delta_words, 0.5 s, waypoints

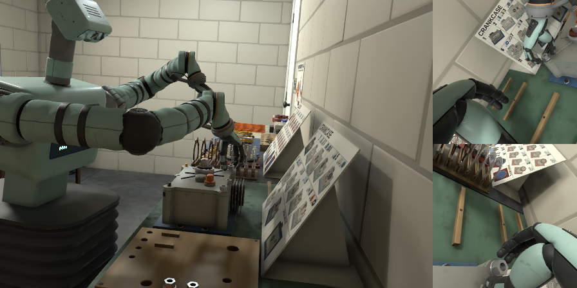R 56 264 1091, 0 100 -2, 72 1 69, 28, tips 12 19 104, 18 59 105, 3 62 105. L -22 148 1289, 0 100 0, -89 1 46, 66, tips 13 0 105, 20 -79 106, 5 -78 105. Camera 1241, 1 18 98, 100 -6 0

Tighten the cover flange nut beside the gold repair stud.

R right 1 up 2 tipaway 1 ccw 52 tipleft 1 close 1t500500500i500501500m500499500 L away 1 open 1t500500500i500500500m501500500
